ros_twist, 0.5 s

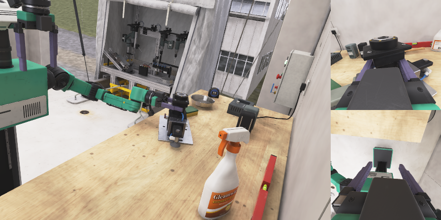R 330 -40 312, 0 0 -100, 0 -100 0, 80. L 579 466 121, 99 12 1, 12 -99 -1, 59. Camera 949 -452 507, -41 83 -39, 86 49 15

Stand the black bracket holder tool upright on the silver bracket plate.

right_twist: {linear: {x: 0.001, y: 0.000, z: 0.000}, angular: {x: 0.00, y: 0.00, z: 0.00}}
right_gripper: {position: 0.080}
left_twist: {linear: {x: 0.000, y: 0.001, z: -0.008}, angular: {x: 0.01, y: 0.00, z: 0.00}}
left_gripper: {position: 0.080}
